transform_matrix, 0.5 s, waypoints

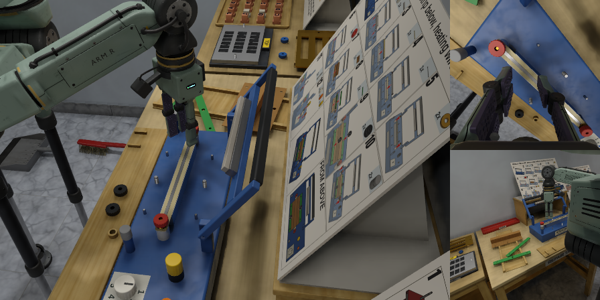R 600 -161 140, 0 1 -100, 70 -71 -1, 36. Base. Camera 793 -822 660, -13 76 -64, 99 14 -4
matrix: 0.713 0.701 -0.003 0.600 0.701 -0.713 0.009 -0.161 0.004 -0.009 -1.000 0.140; gripper: 0.036
base: 0.000 0.000 0.000

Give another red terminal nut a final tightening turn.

matrix: 0.227 0.974 -0.001 0.598 0.974 -0.227 0.001 -0.254 0.001 -0.001 -1.000 0.141
